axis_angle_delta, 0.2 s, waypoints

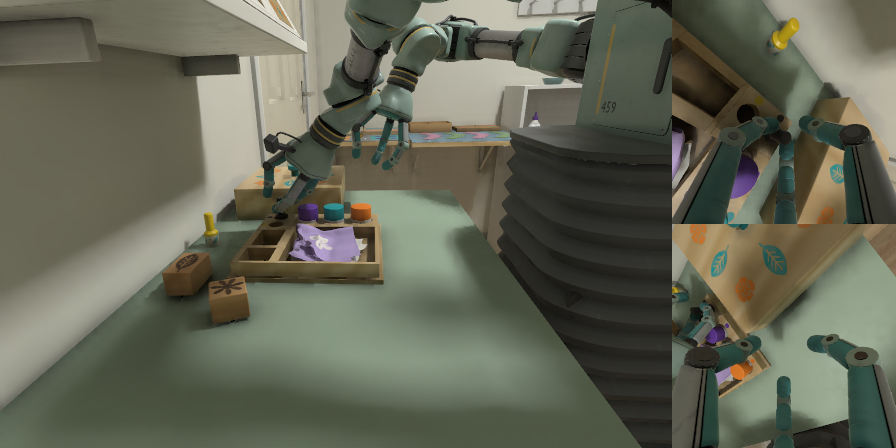R 457 -222 118, 36 13 -93, -87 -31 -38, 60, tips 0 -38 147, 33 19 146, -33 19 146. L 633 -89 62, 61 -14 -78, 75 -22 62, 24, tips 0 28 147, 16 -6 148, -15 -5 147. Base. Camera 455 566 261, 10 -93 -35, -99 -10 -3

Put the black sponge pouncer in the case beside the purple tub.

right position: 0.0 0.0 0.0; rotation: -0.56 0.01 -0.83 0.8; gripper: 6.0; thumb: 0.0 0.0 0.0; index: 0.0 0.0 0.0; middle: 0.0 0.0 0.0
left position: 0.0 0.0 0.0; gripper: 2.2; thumb: 0.0 -0.5 0.0; index: 0.0 0.0 0.0; middle: 0.0 -0.1 0.0
base: 0.0 0.0 0.0
